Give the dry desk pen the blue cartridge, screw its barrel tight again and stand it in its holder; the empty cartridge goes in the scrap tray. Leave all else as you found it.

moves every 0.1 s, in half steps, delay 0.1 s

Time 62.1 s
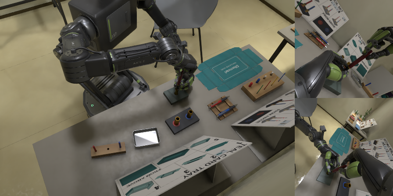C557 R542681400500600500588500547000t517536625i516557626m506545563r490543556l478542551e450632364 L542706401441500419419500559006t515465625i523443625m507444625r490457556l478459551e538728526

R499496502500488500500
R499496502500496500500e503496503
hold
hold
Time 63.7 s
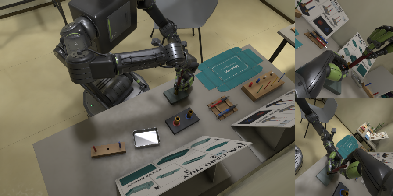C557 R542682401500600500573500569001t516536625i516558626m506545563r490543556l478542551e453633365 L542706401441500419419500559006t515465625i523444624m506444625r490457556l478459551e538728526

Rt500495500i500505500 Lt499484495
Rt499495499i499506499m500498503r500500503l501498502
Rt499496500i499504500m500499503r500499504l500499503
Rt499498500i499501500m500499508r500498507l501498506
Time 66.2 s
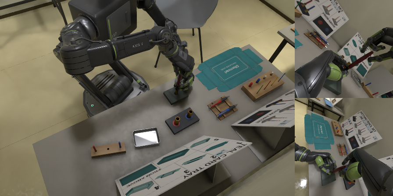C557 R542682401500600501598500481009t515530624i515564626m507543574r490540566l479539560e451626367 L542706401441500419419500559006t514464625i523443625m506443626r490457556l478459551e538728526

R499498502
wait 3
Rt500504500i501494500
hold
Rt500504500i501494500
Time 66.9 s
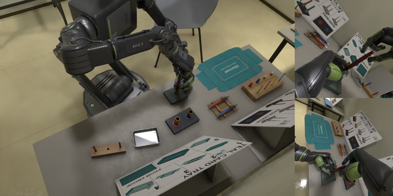C557 R542682401500600501598500481007t515530624i515563626m507543574r490540566l479539560e451625367 L542706401441500419419500559006t514464625i523443625m507443626r490457556l478459551e538728526

Rt500504500i501494500
Rt500499500i501494500 Lt502485495i499504499m499508496
Rt500503499i500496498
Rt501508497i501493496m500500498r500501498l500501498
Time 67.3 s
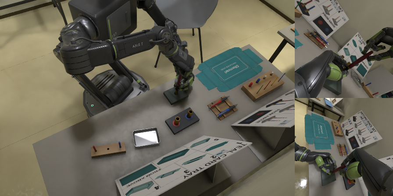C557 R542682401500600501598500481002t515533625i516557627m507543574r490540566l479539560e451625368 L542706401441500419419500559006t514464625i523443625m506444626r490457556l478459551e538728526

Rt501513496i501491496m500500497r500500497l500500497
Rm500500497r500500497
Rt501510497m500500497r500500497l501500497
Ri502490496m500500497r500500497
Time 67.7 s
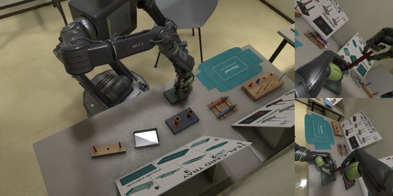C557 R542682401500600501598500481001t515534624i516556626m507543571r490540563l479539557e451625367 L542706401441500419419500559006t515464625i523443625m506444626r490457556l478459551e538728526

Rm500500497r500500497l501501498
Rm500500497r500500497l500500498
hold
Rm500500497r500501497l500500498
Rt501515495i502485494m500500497l500501498 Lt502481493i499506498m500509495
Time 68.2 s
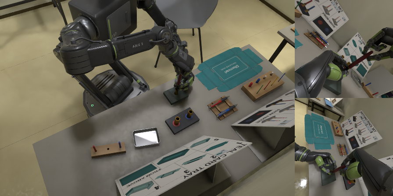C557 R542682401500600501598500481001t515534624i516556625m507544567r490540559l479539554e451625367 L542706401441500419419500559006t515464625i523443625m506444625r490457556l478459551e538728526

Rt502518494i503482493 Lt502480492m500510495
Rm500501498r500501499l500501499 Lt502479492i499507498m499511495
Rl500501499
Ri502482492r500501499
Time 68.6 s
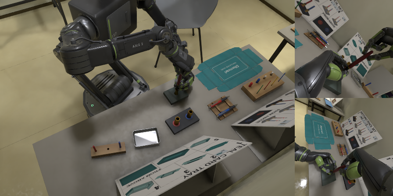C557 R542682401500600501598500481000t515535624i517556625m507544564r490541557l479541552e451625367 L542706401441500419419500559005t515464625i523443625m507444625r490457556l478459551e538728526

hold
hold
Rr499501499
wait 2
Rt503521492i504479491 Lt502476490i499509496m500513493
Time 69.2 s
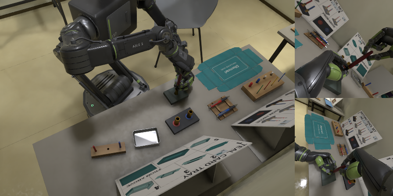C557 R542682401500600501598500481000t515535624i516556625m507545563r490542556l478541551e451625367 L542706401441500419419500559005t515464625i523443625m506444625r490457556l478459551e538728526

Rt502522491i504478490 Lt502475489
hold
Rt503522491 Li498509497
Lt502475490
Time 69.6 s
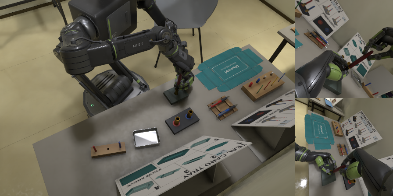C557 R542682401500600501598500481000t515535624i517556625m507545563r490543556l478541551e451625367 L542706401441500419419500559005t515464624i524444625m508444625r490457556l478459551e538728526

hold
hold
Rt503526488i504473486 Lt503470486i498511495m497515492
Rt504528487i505472485 Lt503468485i497512495
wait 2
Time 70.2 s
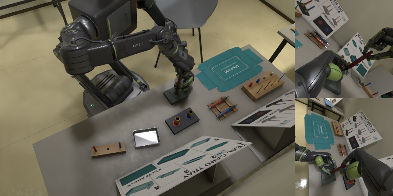C557 R542682401500600501598500481000t515536624i517556625m507545563r490543556l478541551e451625367 L542705401441500419419500559005t514464624i524444625m503444625r490457556l478459551e538728526

hold
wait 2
R499498502500490500500e498514492
R499498502500478500500
R498498501500472500500
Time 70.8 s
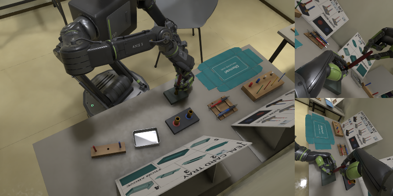C557 R542682401500600501599500484000t515536624i516556625m507545563r490543556l478541551e451627367 L542706401441500419419500559004t514463624i523444625m501445625r490457556l478459551e538728526

R498498501500474500500 Lt503469486i498513495m504516492
R499498502500484500500e496500499
hold
hold
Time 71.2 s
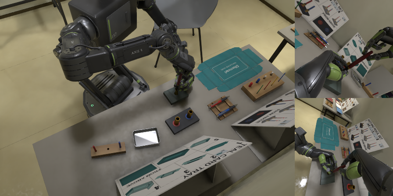C557 R542682401500600501600500501000t517536624i516556625m507545563r490543556l478541551e449629365 L542706401441500419419500559004t514464624i522444625m500445625r490457556l478459551e538728526

hold
R498500501500488500500
R498500501500476500500e497506495 Lt502468485m504515491
R498498501500474500500t501527488i506471485
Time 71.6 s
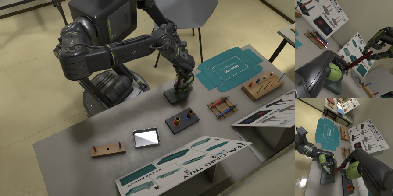C557 R542682401500600500600500505000t517536624i516556625m507545563r490543556l478541551e449629365 L542706401441500419419500559004t514464624i522444625m501446625r490457556l478459551e538729526

R498498501500474500500e499506496 Lt501471487i499511495m502514492
R498498501500484500500 Lt500472488i499510496m496510495
Lt501470487m496511495
R499498502t498521492i504478490m500501499l500501500 Lt502469486i498511496m498513494
